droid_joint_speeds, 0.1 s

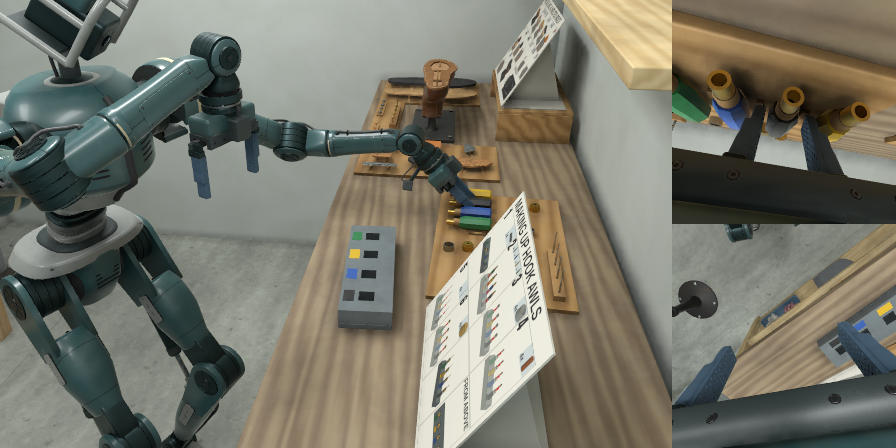R joints 104 11 -72 86 -77 111 -100, 417 2 1114, 0 0 -100, 0 100 0, 110. L joints 36 49 -9 58 41 -53 4, 603 624 852, 65 26 -71, -38 93 0, 40. Torso joints 356. Base. Camera 1125 -706 1565, -50 72 -48, 83 56 -2

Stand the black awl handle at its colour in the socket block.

[0.00, 0.00, 0.00, 0.00, 0.00, 0.00, 0.00, 0.00, 0.00, 0.00, 0.00, -0.01, 0.01, 0.01, -0.01, 0.85, 0.000, 0.000, 0.000, 0.00]
